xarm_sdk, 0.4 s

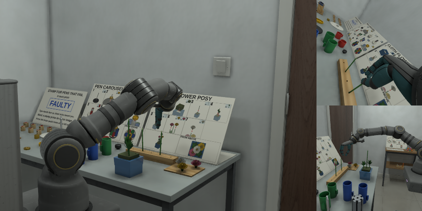R 654 141 164, 10 25 -96, 69 68 24, 9, tips 12 25 104, 14 48 105, 4 44 104. Base. Camera -529 -756 491, 79 59 -16, 61 -80 2
arm.set_servo_cartesian([653.6, 141.4, 164.1, 165.8, -6.0, 136.1])
arm.set_gripper_position(94)
arm.move_thumb(12.1, 24.7, 104.4)
arm.move_index(13.7, 47.9, 105.4)
arm.move_middle(3.8, 44.4, 104.1)
base.move(0.0, 0.0, 0.0)

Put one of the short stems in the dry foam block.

arm.set_servo_cartesian([681.5, 142.4, 154.7, 167.7, -0.3, 129.9])
arm.set_gripper_position(102)
arm.move_thumb(11.8, 24.3, 104.4)
arm.move_index(13.4, 47.5, 105.5)
arm.move_middle(3.9, 45.9, 105.2)
base.move(0.0, -0.1, 0.0)
